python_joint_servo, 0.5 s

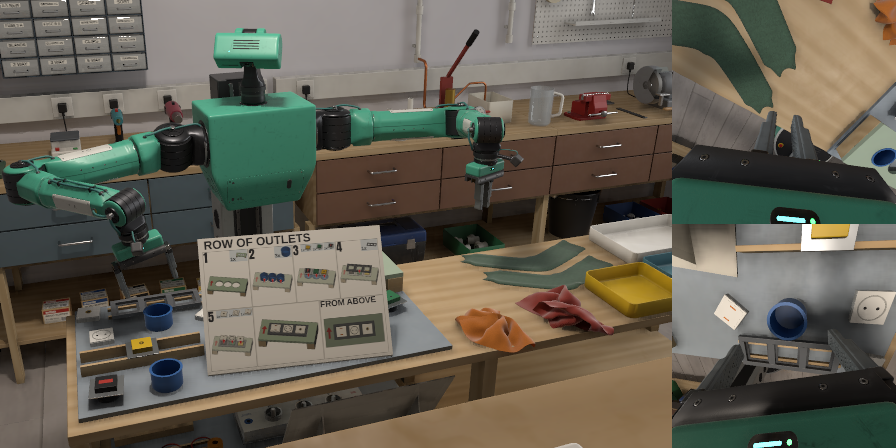R joints 70 80 -69 116 98 -88 30, 463 -405 131, -3 19 -98, 9 -98 -19, 110. L joints 91 78 -80 103 -87 100 -138, 516 501 212, 1 -1 -100, 30 -95 1, 20. Torso joints 602. Base. Camera 2071 -631 942, -84 37 -39, 41 91 0
right.servo_j([1.220, 1.404, -1.200, 2.029, 1.703, -1.530, 0.518])
right.gripper.move(0.110)
left.servo_j([1.597, 1.359, -1.392, 1.790, -1.521, 1.752, -2.404])
left.gripper.move(0.020)
torso.move(0.602)
base.move(0.000, 0.000, 0.000)

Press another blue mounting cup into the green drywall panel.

right.servo_j([1.438, 1.349, -1.424, 2.074, 1.633, -1.551, 0.563])
left.servo_j([1.602, 1.358, -1.389, 1.789, -1.519, 1.760, -2.403])
torso.move(0.598)
